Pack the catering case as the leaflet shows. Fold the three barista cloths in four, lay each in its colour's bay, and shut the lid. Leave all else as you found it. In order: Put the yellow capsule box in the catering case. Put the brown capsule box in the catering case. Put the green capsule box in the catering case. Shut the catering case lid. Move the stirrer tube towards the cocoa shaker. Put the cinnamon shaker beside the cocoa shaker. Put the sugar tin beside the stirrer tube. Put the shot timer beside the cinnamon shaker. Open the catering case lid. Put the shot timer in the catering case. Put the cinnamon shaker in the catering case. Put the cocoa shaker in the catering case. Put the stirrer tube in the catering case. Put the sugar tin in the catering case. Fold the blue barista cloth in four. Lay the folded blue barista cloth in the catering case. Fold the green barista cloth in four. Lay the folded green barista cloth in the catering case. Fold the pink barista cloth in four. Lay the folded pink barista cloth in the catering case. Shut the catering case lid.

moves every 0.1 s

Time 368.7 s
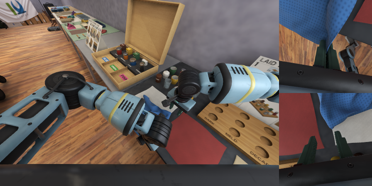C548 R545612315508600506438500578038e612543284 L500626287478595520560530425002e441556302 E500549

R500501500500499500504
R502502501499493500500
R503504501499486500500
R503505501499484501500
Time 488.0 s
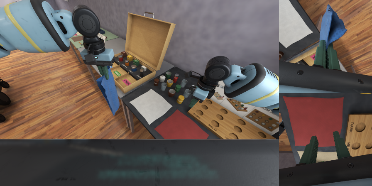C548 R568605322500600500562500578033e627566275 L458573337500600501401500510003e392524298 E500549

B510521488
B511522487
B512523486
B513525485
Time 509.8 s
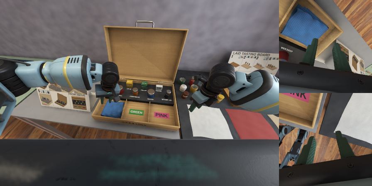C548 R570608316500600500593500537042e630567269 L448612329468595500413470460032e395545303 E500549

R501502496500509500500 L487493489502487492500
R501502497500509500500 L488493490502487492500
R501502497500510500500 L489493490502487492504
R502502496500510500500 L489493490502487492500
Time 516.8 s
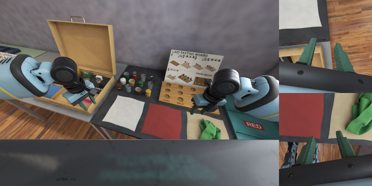C548 R572611311500600500600500500044e633567265 L434603317500600499441499419039e367545279 E500549

B495470504
B495472503
B496473503
B496474503
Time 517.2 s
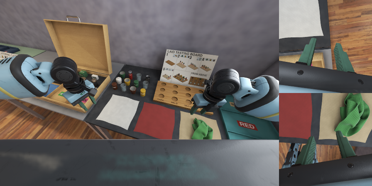C548 R572611311500600500600500500044e633567265 L434603317500600499441499419039e367545279 E500549

B496475503
B496477503
B496478503
B497480503
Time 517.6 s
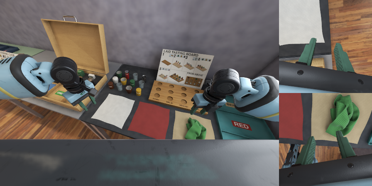C548 R572611311500600500600500500044e633567265 L434603317500600499441499419039e367545279 E500549

B497481502
B497483502
B497484502
B498486502
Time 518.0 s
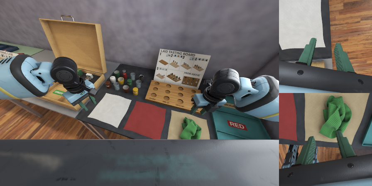C548 R572611311500600500600500500044e633567265 L434603317500600499441499419039e367545279 E500549

B498488502
B498490501
B499491501
B499493501
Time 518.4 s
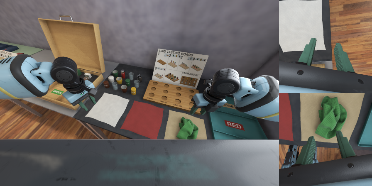C548 R572611311500600500600500500044e633567265 L434603317500600499441499419039e367545279 E500549

B499495501
B499497500
hold
hold
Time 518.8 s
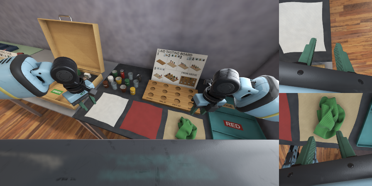C548 R572611311500600500600500500044e633567265 L434603317500600499441499419039e367545279 E500549

hold
hold
hold
R502511506496506501497
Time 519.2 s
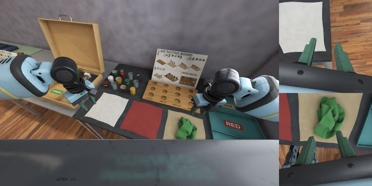C548 R572611311500600500600500499044e633567265 L434603317500600499441499419039e367545279 E500549

R503522512492511503505
R503527514490513503500
R503527515491513503497
R503526515491513503500
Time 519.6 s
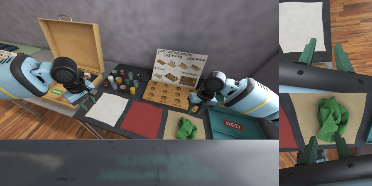C548 R574623317494599485598503479036e629572268 L434603317500600499441499419039e367545279 E500549

R503525515491513503497
R502525515491513503500
R503526515491513503497
R503526515491513503500
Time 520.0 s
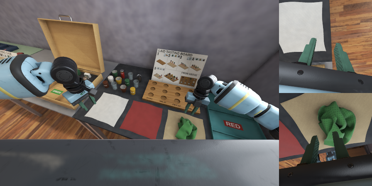C548 R575634324485595473591503459030e624578273 L434603317500600499441499419039e367545279 E500549

R503525516491513502500
R503524515491513502500
R504522513492512503500
R503514508496507502500
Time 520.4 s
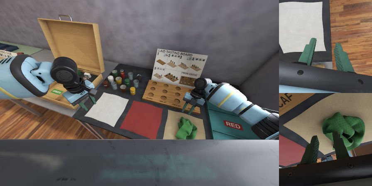C548 R576643330476590465583500444030e617583278 L434603317500600499441499419039e368545279 E500549

R501505503499502500503
hold
hold
R500500500501500500495
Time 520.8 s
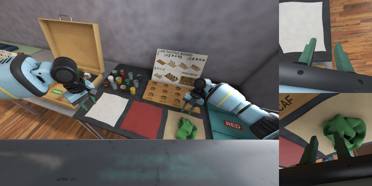C548 R576644331475590464582500443031e616584279 L434603317500600499441499419039e368545279 E500549

hold
R500500500500500500500
hold
hold
R499502499498498497494
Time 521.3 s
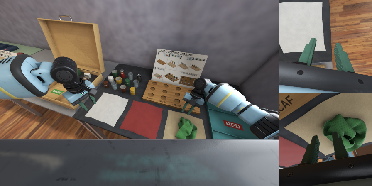C548 R576645330476590464582499443022e616584278 L434603317500600499441499419039e367545279 E500549

R498505497496497494489
R497506497495496493500
R497506498495496493497
R498506497495496493500
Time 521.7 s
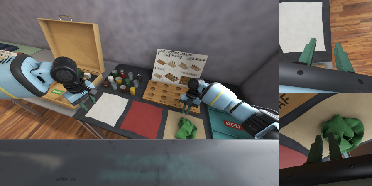C548 R575647329487589456584487448014e612584282 L434603317500600499441499419039e368545279 E500549

R499507496496497494500
R499507496
R499507497
R499507496
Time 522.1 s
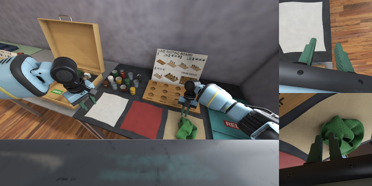C548 R575650328492588454585482450014e609586284 L434603317500600499441499419039e367545279 E500549

R499507496
R499507496
R499507496
R500505498
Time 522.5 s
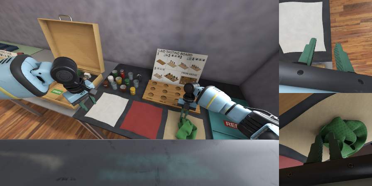C548 R574653326492588454585482450014e609587283 L434603317500600499441499419039e367545279 E500549

hold
R500500500
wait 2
R500498501
R501496503500500500504
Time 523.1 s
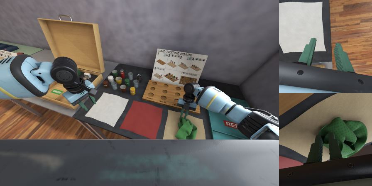C548 R574653326492588454585482450014e609587283 L434603317500600499441499419039e367545279 E500549

R501494504
R500494503500499500497
R499496502
R498497502500500500500
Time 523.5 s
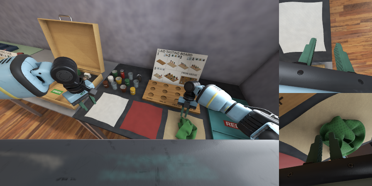C548 R574651327492588454585482451015e609586284 L434603317500600499441499419039e367545279 E500549

R496498503
R495498503
hold
hold
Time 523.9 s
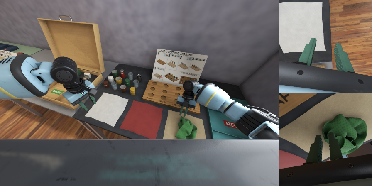C548 R573650328492588454585482451015e608586285 L434603317500600499441499419039e368545279 E500549

hold
R499502499
R499504499
R499506498
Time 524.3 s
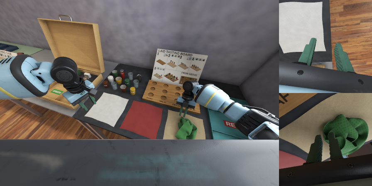C548 R572651328492588454585482451015e608586284 L434603317500600499441499419039e367545279 E500549

R499506498
R499505497
R499504497
R500505497
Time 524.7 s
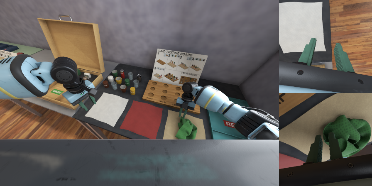C548 R572653327492588454585482451015e608588284 L434603317500600499441499419039e367545279 E500549

R500505498e501499500
R500505498
R499503498
R499502498
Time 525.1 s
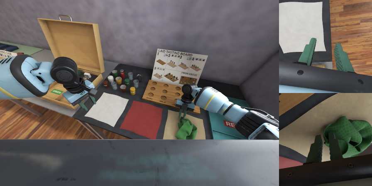C548 R572655326492588454585482451015e608588283 L434603317500600499441499419039e367545279 E500549

R500501500
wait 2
R500501499
R500502499
R500503499
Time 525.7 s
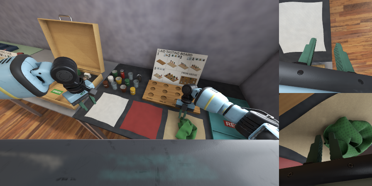C548 R572656326492588454585482451015e608588283 L434603317500600499441499419039e367545279 E500549

hold
R500501499
hold
hold
hold
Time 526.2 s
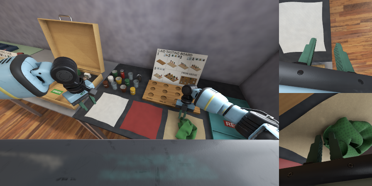C548 R572656325492588454585482451015e608588283 L434603317500600499441499419039e367545279 E500549

R500500500500500500485
hold
hold
hold
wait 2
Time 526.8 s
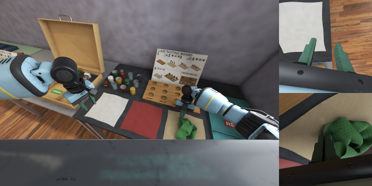C548 R572656325492588454585482451002e608588283 L434603317500600499441499419039e367545279 E500549

R496485496
R492469492
R491462490
R491463489
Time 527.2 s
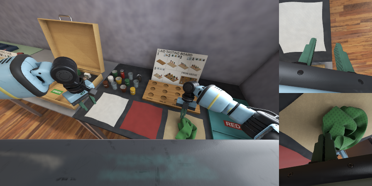C548 R569646322492589455585482451002e612585282 L434603317500600499441499419039e367545279 E500549

R491464491502498501500e514480500
R491464494505495502500e514477500
R490464496508493503500e512481498
R489465496510491504500
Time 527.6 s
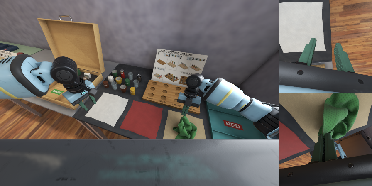C548 R565630320493592461589488455002e618577281 L434603317500600499441499419039e367545279 E500549

R488465496511491504500
R488464497511491504500
R489464497511491504500
R489463497511491504500
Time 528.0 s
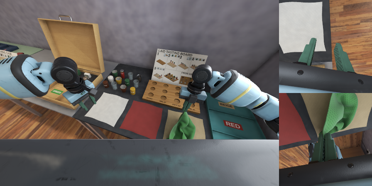C548 R560616318492596475594499465002e621572280 L434603317500600499441499419039e368545279 E500549

R489464497511491504500
R487466498510490503500
R484470500509489502500e499481509
R481473503508487502500e495479513
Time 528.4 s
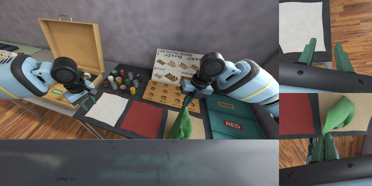C548 R555601317490599490598508480002e622565282 L434603317500600499441499419039e367545279 E500549

R477477506507486501500e489483518
R473479508507485500500e484482522
R472479509507485500500e481483522
R473478509507485500500e481481519
